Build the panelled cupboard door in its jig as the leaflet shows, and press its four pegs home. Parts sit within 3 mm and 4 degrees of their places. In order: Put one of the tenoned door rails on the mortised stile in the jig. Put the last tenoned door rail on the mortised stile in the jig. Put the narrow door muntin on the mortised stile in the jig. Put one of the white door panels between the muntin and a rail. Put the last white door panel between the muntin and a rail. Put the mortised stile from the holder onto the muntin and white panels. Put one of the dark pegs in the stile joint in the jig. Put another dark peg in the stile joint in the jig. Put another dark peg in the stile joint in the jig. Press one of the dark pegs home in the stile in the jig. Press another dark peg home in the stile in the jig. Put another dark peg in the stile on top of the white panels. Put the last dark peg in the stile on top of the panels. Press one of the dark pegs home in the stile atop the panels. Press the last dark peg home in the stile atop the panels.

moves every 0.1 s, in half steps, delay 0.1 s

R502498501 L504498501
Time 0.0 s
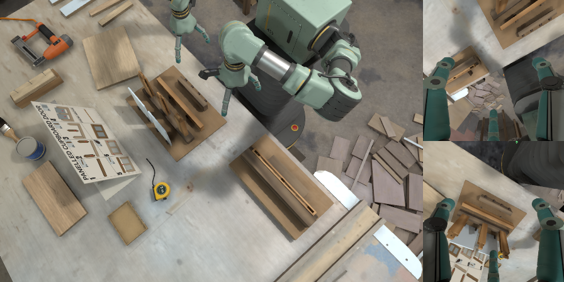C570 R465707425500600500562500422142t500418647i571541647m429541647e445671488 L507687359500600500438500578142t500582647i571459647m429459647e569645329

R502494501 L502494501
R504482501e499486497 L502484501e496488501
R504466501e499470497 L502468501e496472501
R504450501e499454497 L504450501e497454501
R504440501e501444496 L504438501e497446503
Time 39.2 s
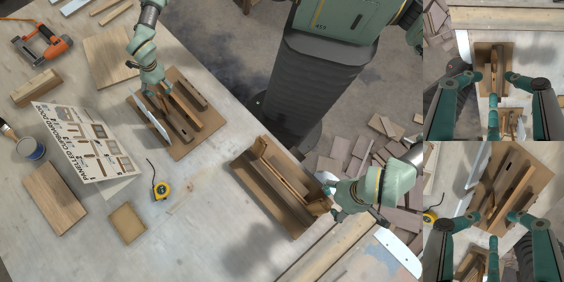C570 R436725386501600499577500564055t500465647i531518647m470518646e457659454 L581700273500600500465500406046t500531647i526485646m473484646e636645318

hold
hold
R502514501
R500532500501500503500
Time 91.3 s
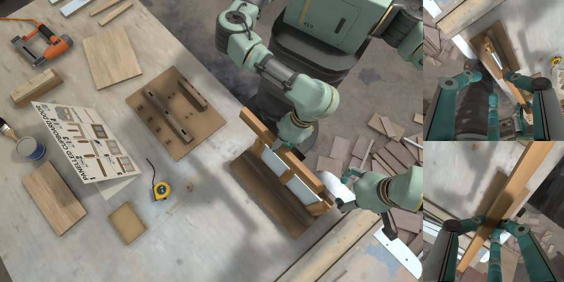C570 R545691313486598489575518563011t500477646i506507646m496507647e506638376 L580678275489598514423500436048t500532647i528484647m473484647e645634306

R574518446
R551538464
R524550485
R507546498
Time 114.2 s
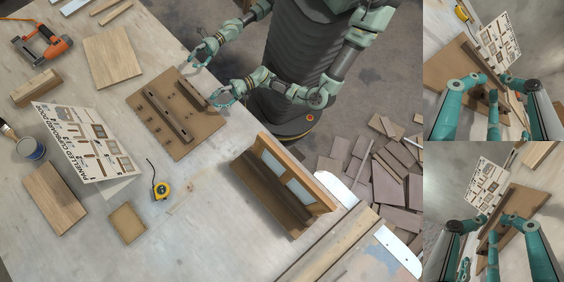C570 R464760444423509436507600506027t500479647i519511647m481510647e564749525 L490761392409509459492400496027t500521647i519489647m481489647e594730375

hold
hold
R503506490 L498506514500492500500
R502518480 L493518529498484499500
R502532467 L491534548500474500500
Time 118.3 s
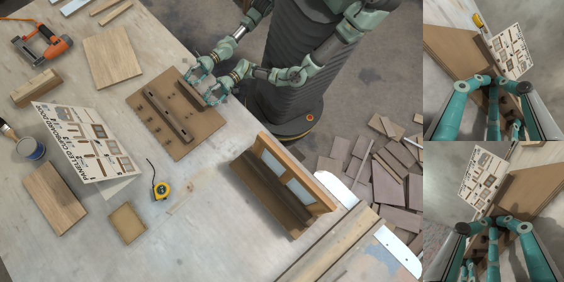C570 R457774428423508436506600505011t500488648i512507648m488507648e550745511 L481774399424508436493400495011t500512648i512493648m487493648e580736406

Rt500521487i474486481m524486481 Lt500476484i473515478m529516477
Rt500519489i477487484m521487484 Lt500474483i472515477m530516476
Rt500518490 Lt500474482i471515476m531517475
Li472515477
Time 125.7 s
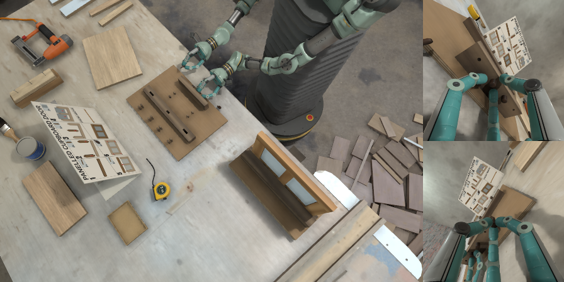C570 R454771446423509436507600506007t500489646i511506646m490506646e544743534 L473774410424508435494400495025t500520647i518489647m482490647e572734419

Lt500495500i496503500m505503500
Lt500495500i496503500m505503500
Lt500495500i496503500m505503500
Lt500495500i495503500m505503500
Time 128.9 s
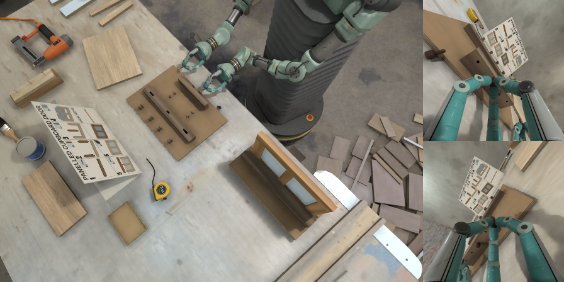C570 R454771446423509436507600506007t500489646i511506646m490506646e540741536 L481769414422509437493400495007t500511646i511494646m490494646e581738413

Re454472512
Re453472510
Re452470506
R505496497e455472502 L506496496
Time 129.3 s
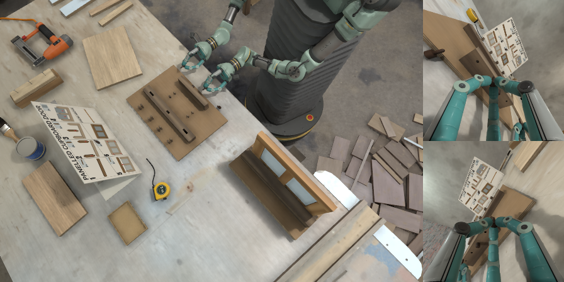C570 R454771446423509436507600506007t500489646i511506646m490506646e533736539 L481769414422508437493400495007t500511646i511494646m490494646e581738413

R508492494502504501500e475486494 L522476478496506499500
R514490490505510504500e500502485 L542456455494514498500e545500399
R522486484509518505500e523520476 L564454432490522497500
R530482478513524506500e532528466 L574468421490526497500
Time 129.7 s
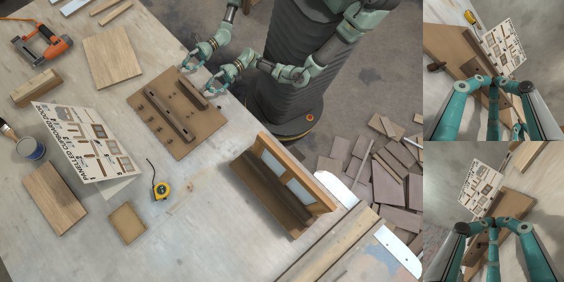C570 R455770446421509439506600507007t500489646i511506646m490506646e528733539 L485765410419508441492400498007t500511646i511494646m490494646e584739406

R538478468513528506500 L577484418489526496500
R542478461513530506500 L573486416488524498500
R548474448513528506500 L571484418488524498500
R553470441513526506500 L571480418489524496500
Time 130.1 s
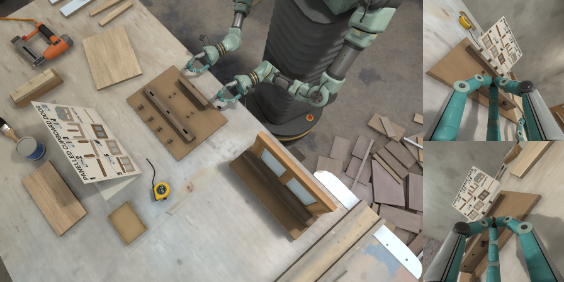C570 R461767440412510454504599514007t500489646i511506646m490506646e535738532 L498762395411506454490401506007t500511646i511494646m490495646e598735381

R556464436511524506500t501515492m517490490 L571480418489524496500
R558464439511524506500t501515492 L568480419489524496500e564422399
R559464439510524507500t501515492 L571482418489524496500e564416407
R561468442510524507500t501515492m517489489 L573478416490526497500
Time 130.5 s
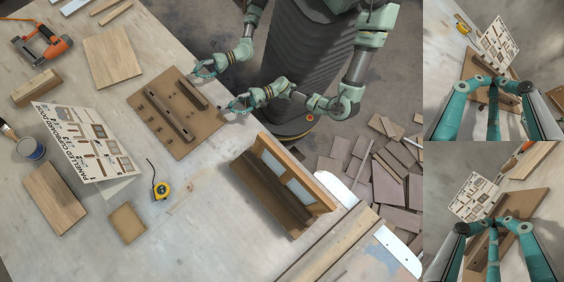C570 R471762429406510469503598521007t500490646i511507646m490506646e544743517 L510759380406506468489402515007t500511646i511494646m490495646e611724361

R554476448509520505500t501515492 L569480423490522497500
R545482458505516504500t501515492 L559482435492518498500
R525488474t501515492 L538488462494512498500
Rt501515492
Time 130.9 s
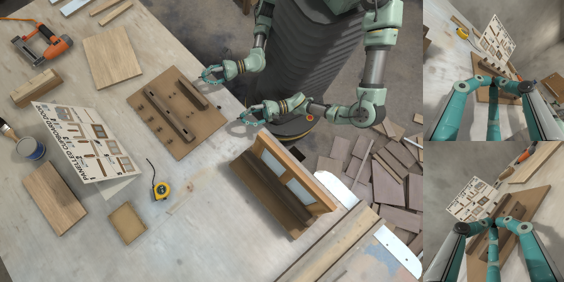C570 R480758420402508480503597525007t500490646i511507646m490506646e553744501 L522756367402506480489403521007t500511646i511494646m490495646e623709348

Rt501515492
R499498504500500500500t501515492
R501498503t501515492 L501496503
Rt501515492i482488488
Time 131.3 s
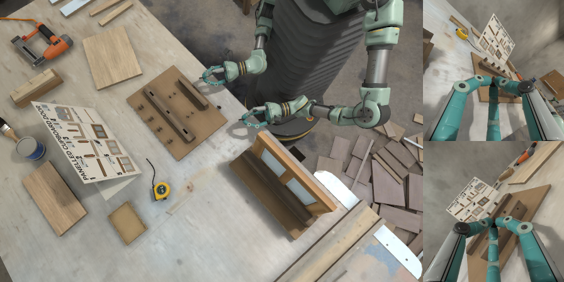C570 R480758419402508481503597525007t500490646i511507646m490506646e555743498 L523756366402506481489403522007t500511646i511494646m490495646e625707347

Rt501515492 B500502507
Rt501515492 B500507519
Rt501515492 B500513535
Rt501515492 B499518549
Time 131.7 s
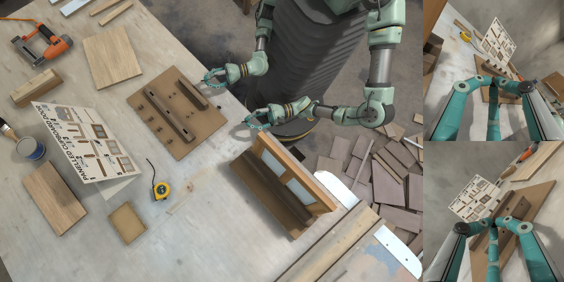C570 R483758414403508478502597525007t500490646i511506646m490506646e555743496 L527755362403506478489403522007t500511646i511494646m490495646e628707346

Rt501515492 Lt500487493i482510488 B499522561
Rt501515492 B499525569
Rt501515492 B498527575
Rt501515492 B498527577
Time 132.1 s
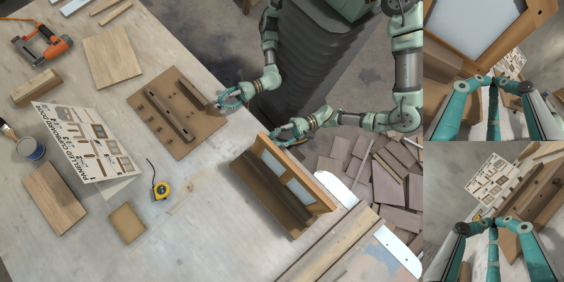C570 R501758383408508461497597526007t500490646i511506646m490506646e557743479 L554756340408506461485403520007t500511646i511494646m490495646e654706343

Rt501515492 B498527575
Rt501515492 B498525570
Rt501515492 B498522561
Rt501515492i482489488 B499517550
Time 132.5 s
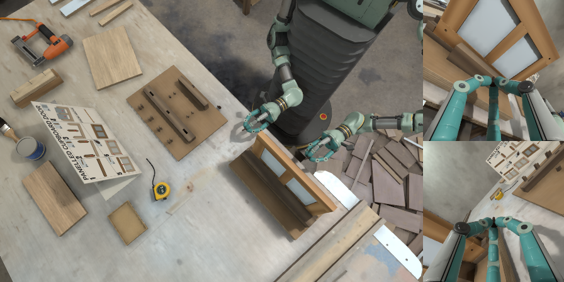C570 R529758354418508443492597525007t500490646i511506646m490506646e563743459 L589756322418506443481403516007t500511646i511494646m490495646e687706346

Rt501515492 B500513537
Rt501515492 B500508522
Rt501515492
Rt501515492
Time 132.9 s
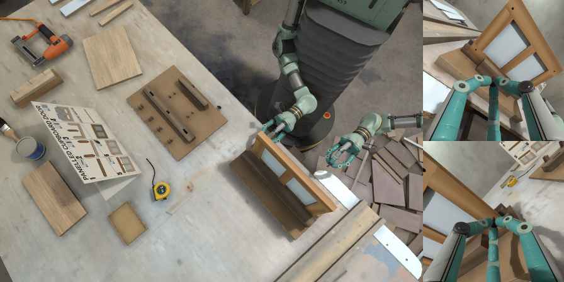C570 R543758343424508436490597524007t500490646i511506646m490506646e568743449 L606756317424506436480403514007t500511646i511494646m490495646e704707350

Rt501515492
Rt501515492m518490488
Rt501515492
Rt501515492
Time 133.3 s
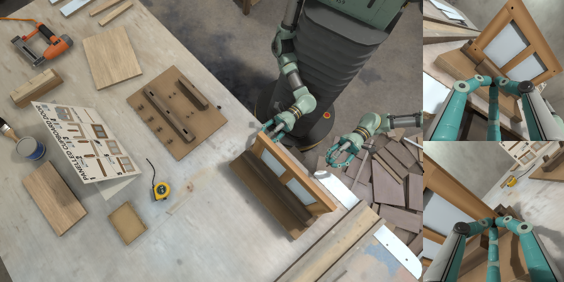C570 R542758343424508436490597524007t500490646i511506646m490506646e568743448 L605755317424506436480403514007t500511646i511494646m490495646e704707350

Rt501515492
Rt501515492
Rt501515492
Rt501515492
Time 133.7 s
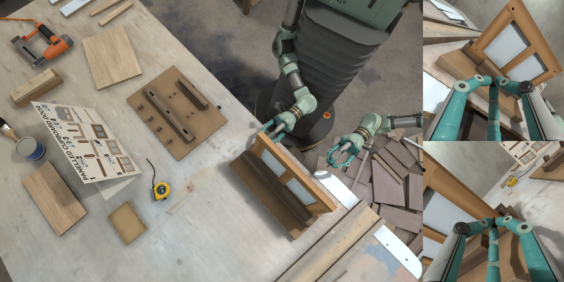C570 R542757343424508436490597524007t500490646i511506646m490506646e568743448 L606756317424506436480403514007t500511646i511494646m490495646e704707350

Rt501515492m517489489
Rt501515492
R501500498t501515492 L497498495
R502508492t501515492 L493500481
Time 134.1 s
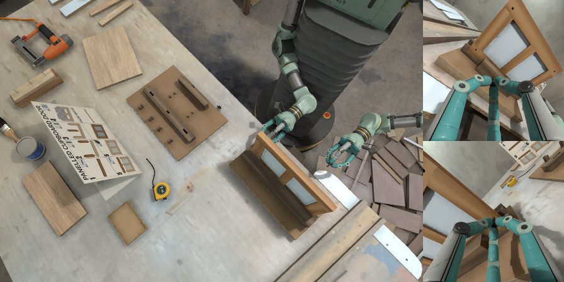C570 R542758343424508436490597524007t500490646i511506646m490506646e568743448 L606756317424506436480403514007t500511646i511494646m490495646e704707350

R505516485t501515492 L486506458
R505522478t501515492 L480512431
R505524477500498500500t501515492 L474514410
R505522478t501515492 L469512400
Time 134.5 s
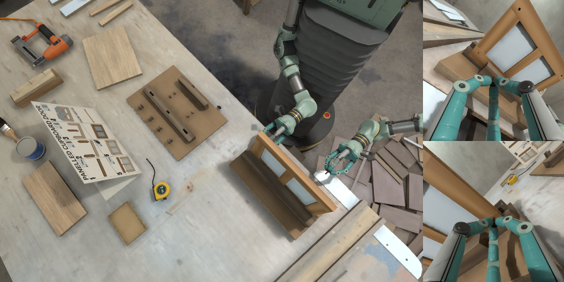C570 R543761340424508436490597524007t500490646i511506646m490506646e570742445 L603757308424506436480403515007t500511646i511494646m490495646e701707349

R502516486t501515492e498486472 L469512400501500498500
R502508494t501515492 L468512404
Rt501515492 L468512416
Rt501515492 L468516435
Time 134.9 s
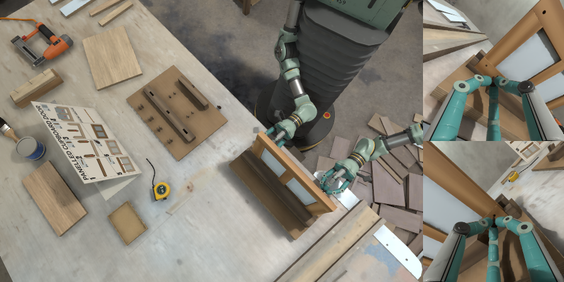C570 R544764337424508435489597523007t500490646i511506646m490506646e570740441 L597760290424506436480403515007t500511646i511494646m490495646e692707345

Rt501515492 L470516455
Rt501515492 L472516470
Rt501515492 L476512482
Rt501515492
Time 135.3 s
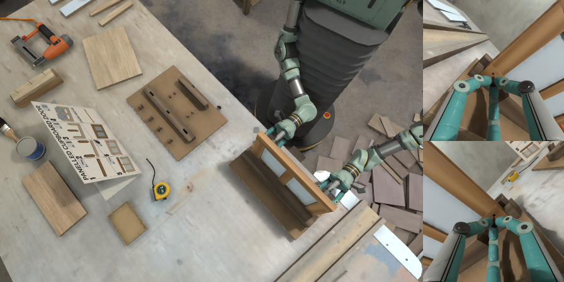C570 R544764337424508435490597524007t500490646i511506646m490506646e570740441 L592764281423507436480403514007t500511646i511494646m490495646e681710344

Rt501515492 L494498498
Rt501515492
Rt501515492
Rt501515492
Rt501515492
Rt501515492
R497496503t501515492 L498496506
Rt501515492 L498496508
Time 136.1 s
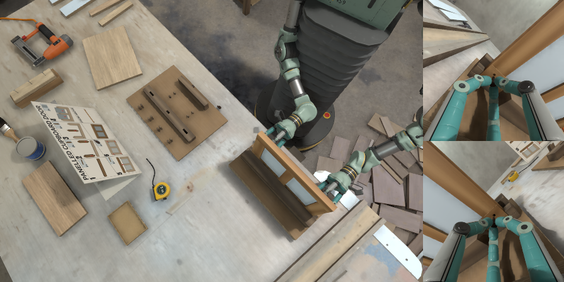C570 R544764337424508435490597524007t500490646i511506646m490506646e570740441 L591765280424507436479403514007t500511646i511494646m490495646e679711344

Rt501515492
R497498501t501515492
Rt501515492
Rt501515492 L499496502
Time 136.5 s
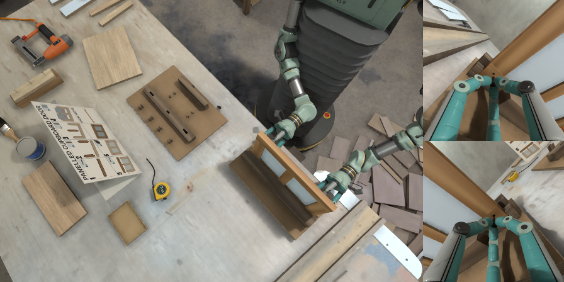C570 R543764337424508435490597524007t500490646i511506646m490506646e570740441 L590765281424507436479403514007t500511646i511494646m490495646e679711344

Rt501515492
R497498501t501515492 L496494499
R495500496t501515492 L495494496
Rt501515492 L493494496
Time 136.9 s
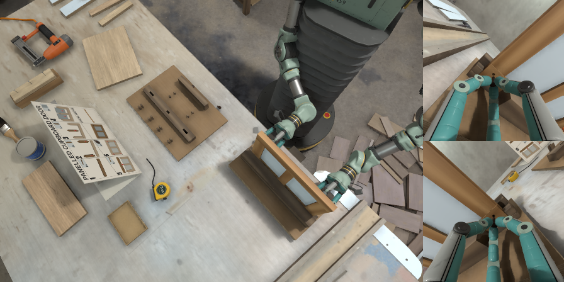C570 R543764336424508435490597524007t500490646i511506646m490506646e570740441 L590764280424507436480403514007t500511646i511494646m490495646e678711344

Rt501515492
Rt501515492
Rt501515492
Rt501515492 L501494504
Rt501515492 Le493496496
Rt501515492
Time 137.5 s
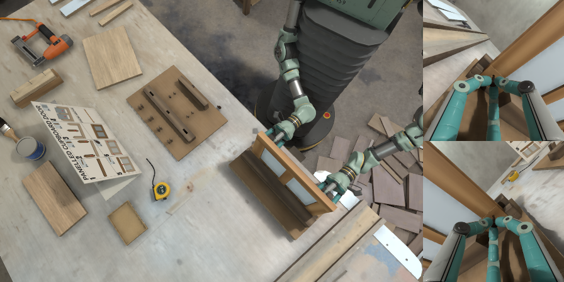C570 R543764336424508435490597524007t500490646i511506646m490506646e570739440 L589764279424507436480403514007t500511646i511494646m490495646e677711344

Rt501515492
Rt501515492
Rt502515492
Rt502515492 L499496502
Rt502515492 Li483511488
Rt502515492 L499498502
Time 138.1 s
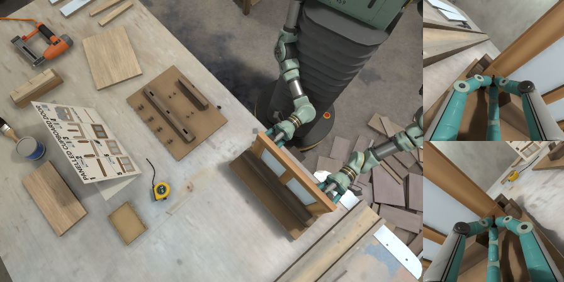C570 R543765336424508435490597524007t500490646i511506646m490506646e570739440 L589764279424507436479403514007t500511646i511494646m490495646e677710343

Rt502515492
Rt502515492
Rt502515492 L499496504
Rt502515492
Rt502515491
Rt502515491
R497498501t502515492 L496496499
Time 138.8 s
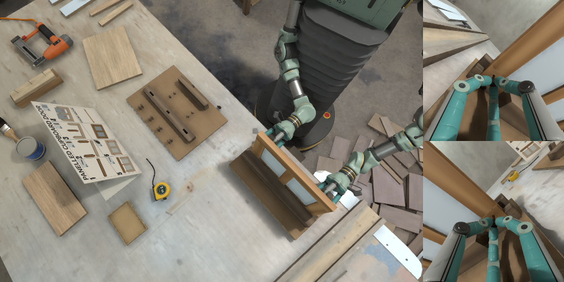C570 R543765336424508435490597524007t500490646i511506646m490506646e570739440 L589764279424507436479403514007t500511646i511494646m490495646e677710344

R494498498t502515492 L493494496
R492498498t502515492 L491494495
R493498496t502515492 L491496495
R492498498t502515492 L491498495
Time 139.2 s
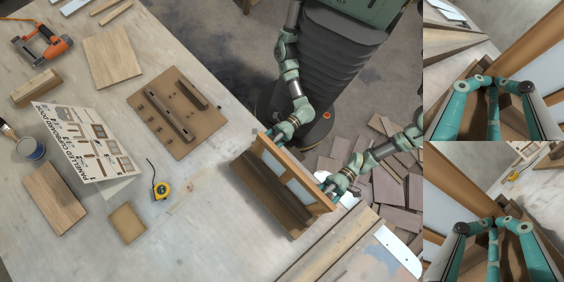C570 R542765335424508435490597524007t500490646i511506646m490506646e569739439 L588764278424507436480403514007t500511646i511494646m490495646e676710343

R490498497t502515492 L494496494
R489498496t502515492 L495496496
R489498494t502515492
Rt502515492
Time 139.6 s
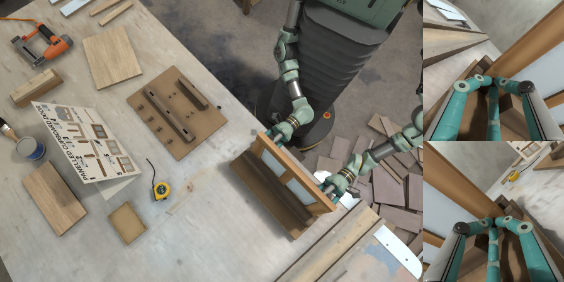C570 R541765334424507435489597523007t500489646i511506646m490506646e569738438 L587764277424507436480403514007t500511646i511494646m490495646e674711343

R494498498t502515492
Rt502515491
Rt502515491
Rt502515492
